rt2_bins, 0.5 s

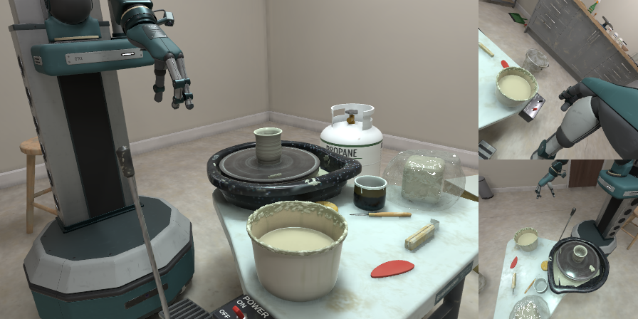R 564 25 275, 0 1 -100, 100 1 0, 91, tips 15 -12 123, 19 105 124, 4 82 122. Camera 1176 -269 389, -76 55 -34, 60 80 -6

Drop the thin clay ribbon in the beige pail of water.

0 128 128 128 128 128 128 64 128 128 128 127 128 128 129 113 99
